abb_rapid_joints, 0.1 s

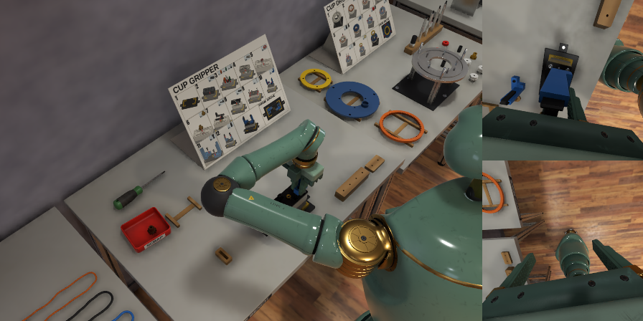R joints 143 84 -113 131 -119 129 -128, 330 -360 233, 0 0 -100, -77 -64 0, 110. L joints 106 57 -97 126 -121 107 -25, 395 237 132, -1 2 -100, -86 -50 0, 17. Torso joints 306. Base. Camera -325 598 1184, 62 -17 -76, -26 -97 0
T_ROB_R: MoveAbsJ [142.8,83.9,-113.1,131.1,-118.8,129.1,-128.3], vmax, fine, tool0;
T_ROB_R: g_MoveTo 110.0;
T_ROB_L: MoveAbsJ [105.7,57.4,-97.4,126.0,-121.5,107.0,-25.5], vmax, fine, tool0;
T_ROB_L: g_MoveTo 17.4;
Set_torso [305.7];
Set_base [0.0,0.0,0.0];

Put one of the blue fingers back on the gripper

T_ROB_L: MoveAbsJ [105.3,57.4,-97.5,126.0,-121.7,106.7,-25.3], vmax, fine, tool0;
T_ROB_L: g_MoveTo 0.0;
Set_base [-0.1,0.0,0.0];
